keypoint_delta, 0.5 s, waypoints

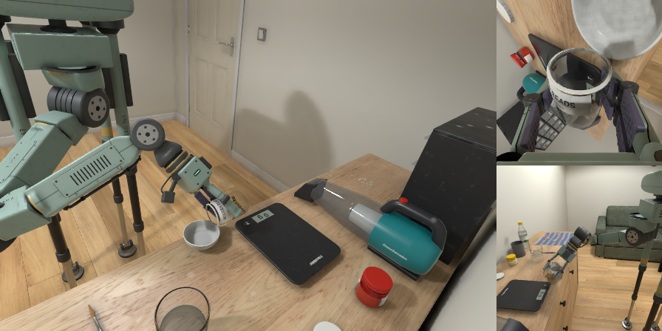R -3 412 490, 75 64 -15, -42 64 65, 57. Camera 482, 5 50 86, 99 -11 0

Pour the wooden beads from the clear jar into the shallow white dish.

R482513486511482525538457513
